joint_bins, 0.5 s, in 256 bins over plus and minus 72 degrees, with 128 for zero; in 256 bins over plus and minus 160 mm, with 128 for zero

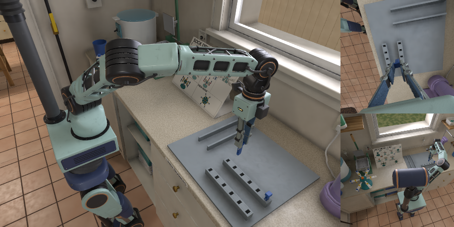R joints 78 48 63 76 -43 80 67, 443 -398 218, 0 -2 -100, 99 10 0, 19. Torso joints 430. Base. Camera -51 -762 793, 39 67 -63, 86 -51 0

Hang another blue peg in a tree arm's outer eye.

142 112 145 165 134 116 124 0 128 128 128 128
